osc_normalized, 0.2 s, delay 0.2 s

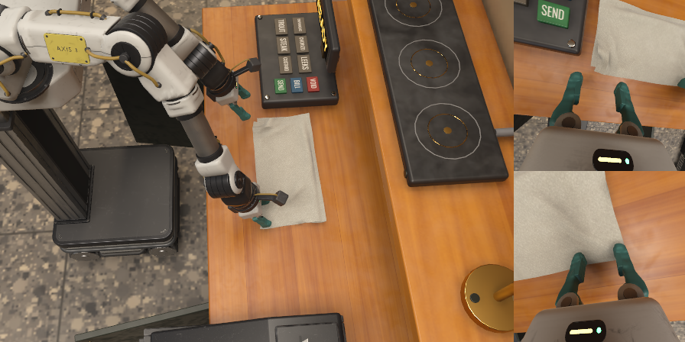R 534 -390 917, 42 0 -91, 0 -100 0, 40. L 504 -138 988, 48 -3 -88, -5 -100 0, 47. Camera 492 -832 2013, 3 45 -89, 100 -7 0

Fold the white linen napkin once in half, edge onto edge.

[-0.001, -0.003, 0.072, 0.000, 0.000, 0.000, -0.14, 0.003, -0.003, -0.002, 0.000, 0.000, 0.000, -0.31]
